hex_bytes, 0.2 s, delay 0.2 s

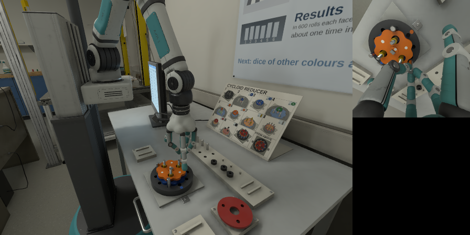R 12 330 505, 1 100 0, 94 0 35, 6, tips 0 -11 146, 95 -31 142, 6 8 146, -7 9 146, -95 -31 143. Base. Camera 436, -1 37 93, 100 3 0

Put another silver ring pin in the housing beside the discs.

80B80988F800800800FFF8008008007F5806803800800800800800800800800800800800800
